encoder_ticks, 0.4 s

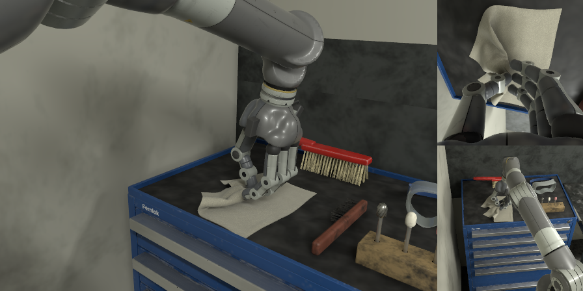R joints 65 65 -36 52 22 86 59, 240 -727 1001, 21 -1 -98, -98 4 -21, 0, tips 0 -8 173, 30 8 176, 0 13 178, -30 6 176. Torso joints 843. Camera -162 -140 1321, 61 -72 -32, -76 -65 1
2792,2784,1640,2642,2295,3025,2717,0,0,-8,173,30,8,176,0,13,178,-30,6,176,843

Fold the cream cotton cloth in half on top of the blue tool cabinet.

2782,2791,1629,2635,2282,3027,2730,0,0,-4,172,30,7,176,0,7,176,-30,6,177,843
